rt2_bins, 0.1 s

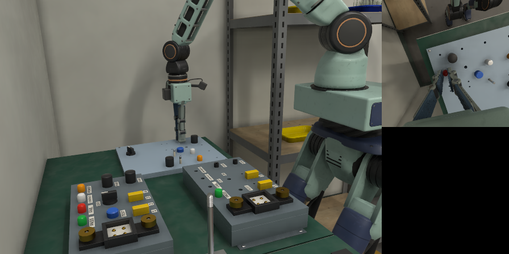R 415 -284 23, 0 0 -100, 1 100 0, 14. Base. Camera 713 704 348, -31 -91 -28, -94 33 -3

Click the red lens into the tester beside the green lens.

0 128 128 130 128 128 128 254 128 128 128
